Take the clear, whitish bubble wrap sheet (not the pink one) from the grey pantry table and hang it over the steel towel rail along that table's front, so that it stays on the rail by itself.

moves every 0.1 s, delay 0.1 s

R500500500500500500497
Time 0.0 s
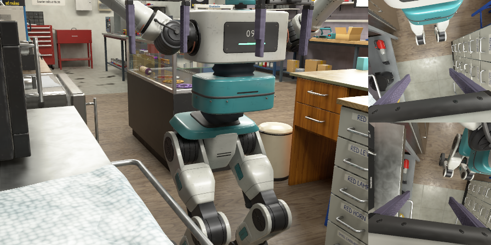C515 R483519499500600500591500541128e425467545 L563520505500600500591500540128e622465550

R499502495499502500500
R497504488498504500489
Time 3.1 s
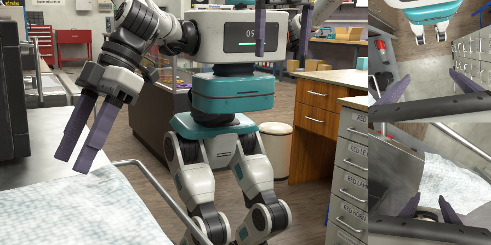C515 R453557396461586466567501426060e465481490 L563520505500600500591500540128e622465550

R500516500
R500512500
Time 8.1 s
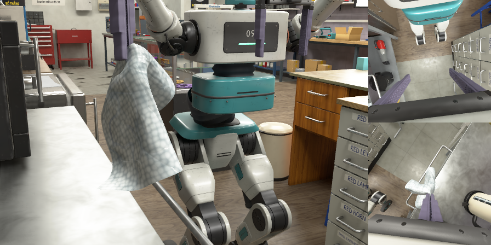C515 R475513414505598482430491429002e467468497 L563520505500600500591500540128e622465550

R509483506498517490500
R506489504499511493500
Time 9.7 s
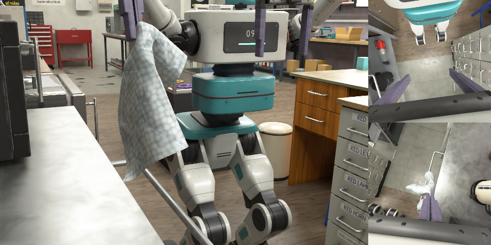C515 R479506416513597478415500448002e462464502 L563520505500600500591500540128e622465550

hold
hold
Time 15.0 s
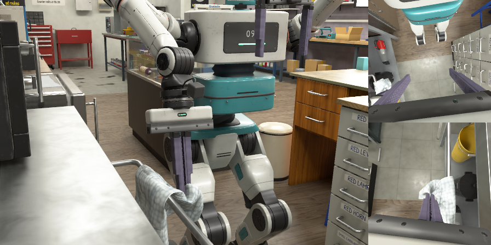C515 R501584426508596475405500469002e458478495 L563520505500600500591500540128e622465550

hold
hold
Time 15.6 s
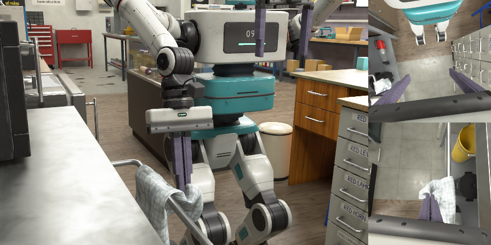C515 R501584426508596475405500469002e458478495 L563520505500600500591500540128e622465550

hold
hold
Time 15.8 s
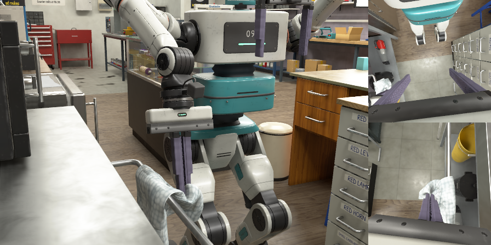C515 R501584426508596475405500469002e458478495 L563520505500600500591500540128e622465550

hold
hold
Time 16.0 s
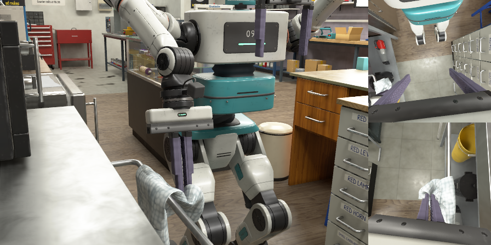C515 R501584426508596475405500469017e458478495 L563520505500600500591500540128e622465550

hold
R501499501500500500505
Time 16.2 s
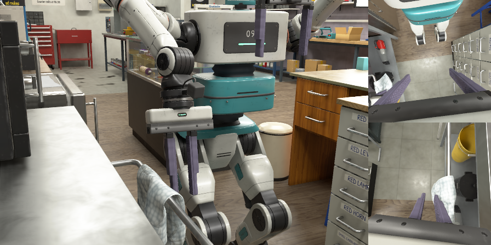C515 R501584426508596475405500469028e458478495 L563520505500600500591500540128e622465550

R506495503
R511490505501500500513
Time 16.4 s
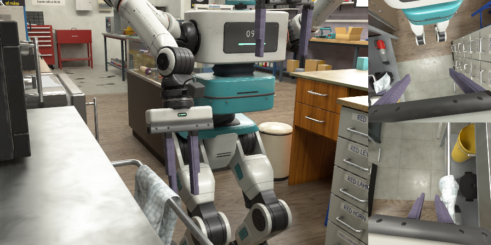C515 R501584426508596475405500469033e458478495 L563520505500600500591500540128e622465550

R517483508e503493502
R519475510500500500519e498492505
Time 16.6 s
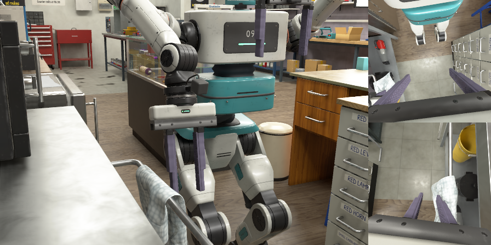C515 R503581427508597475405500469046e459477495 L563520505500600500591500540128e622465550

R514464508e495488509
R507457507501500500518e492488512
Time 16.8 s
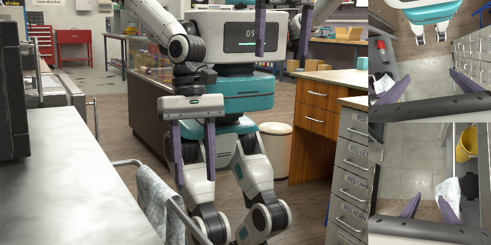C515 R507576430508597475405500470065e458475496 L563520505500600500591500540128e622465550

R504456507e488493512
R502460506500500500507e490494510
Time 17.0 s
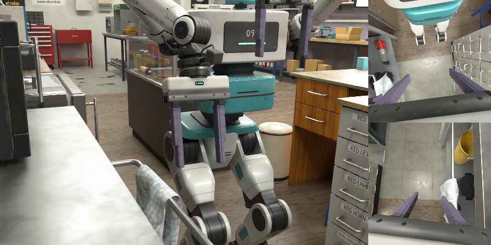C515 R509566431508597475405500469083e457472499 L563520505500600500591500540128e622465550

R501471504
R501482502
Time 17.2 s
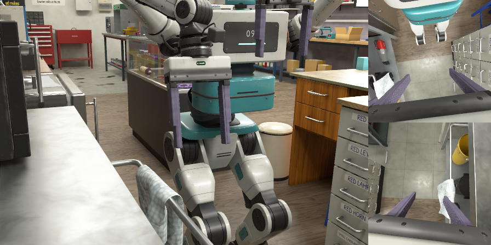C515 R509557433508597475405500469090e454471501 L563520505500600500591500540128e622465550

R501492501
hold
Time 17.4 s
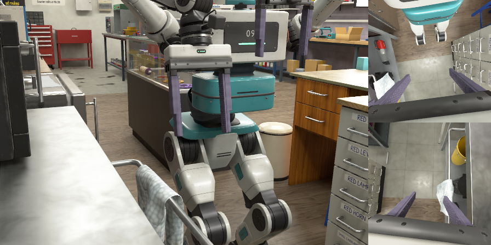C515 R510553433508597475405500470090e454469502 L563520505500600500591500540128e622465550

hold
hold
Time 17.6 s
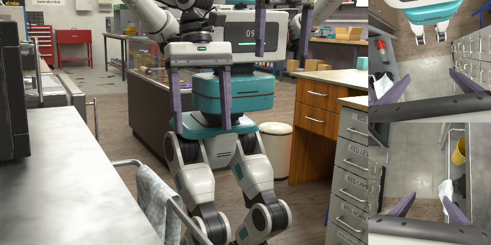C515 R510552433508597475405500469090e454469503 L563520505500600500591500540128e622465550

hold
hold
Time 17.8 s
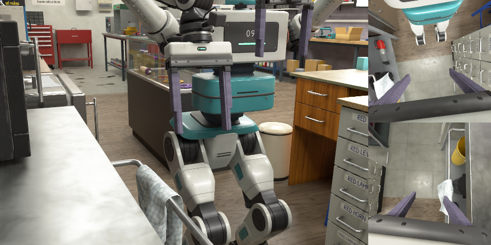C515 R510552433508597475405500469090e454469503 L563520505500600500591500540128e622465550

hold
hold
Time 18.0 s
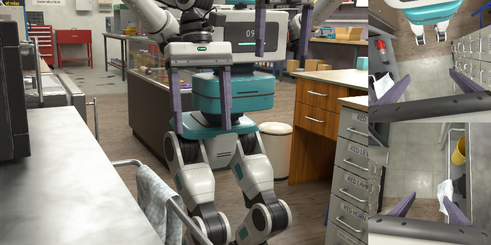C515 R510552433508597475405500469090e454469503 L563520505500600500591500540128e622465550

hold
hold
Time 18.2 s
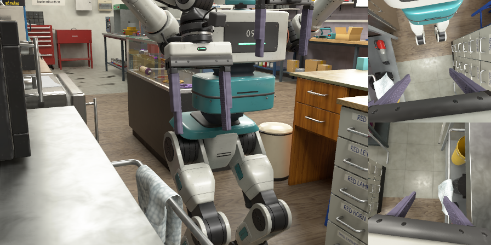C515 R510552433508597475405500469090e454469503 L563520505500600500591500540128e622465550

hold
hold
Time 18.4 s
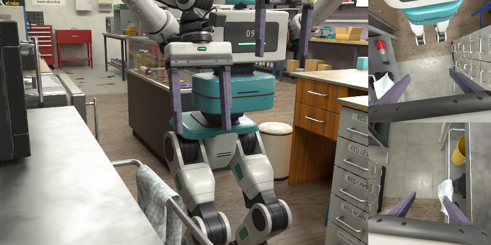C515 R510552433508597475405500469090e454469503 L563520505500600500591500540128e622465550

hold
hold
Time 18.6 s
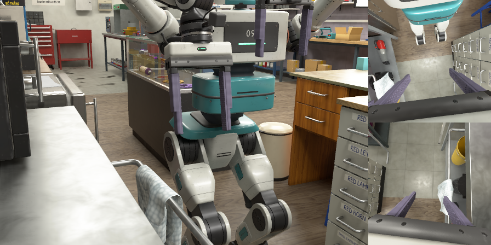C515 R510552433508597475405500469090e454469503 L563520505500600500591500540128e622465550

hold
hold
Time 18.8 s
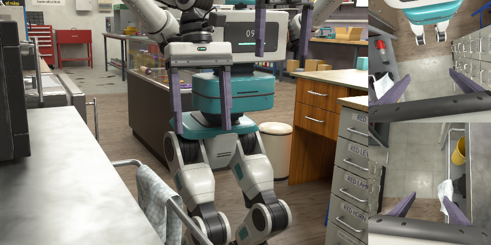C515 R510552433508597475405500469090e454469503 L563520505500600500591500540128e622465550

hold
hold
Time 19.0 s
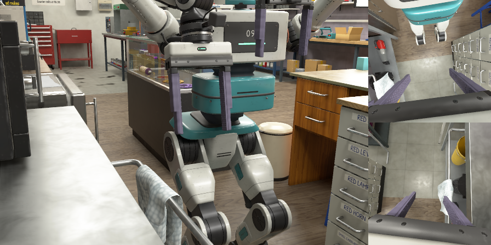C515 R510552433508597475405500469090e454469503 L563520505500600500591500540128e622465550

hold
hold
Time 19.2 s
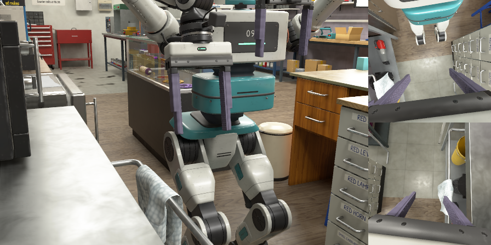C515 R510552433508597475405500469090e454469503 L563520505500600500591500540128e622465550

done
